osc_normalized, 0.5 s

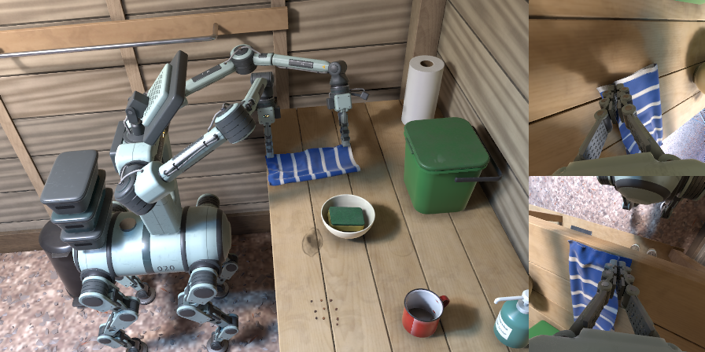R 456 65 875, 2 -34 -94, -2 94 -34, 2. L 715 93 872, 6 -48 -88, 6 -87 48, 2. Camera 454 -1218 1935, -1 74 -67, 100 -4 -7

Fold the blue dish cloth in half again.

[-0.003, 0.034, -0.018, 0.000, 0.000, 0.000, 0.74, -0.010, 0.044, -0.005, 0.097, -0.018, 0.014, 0.74]
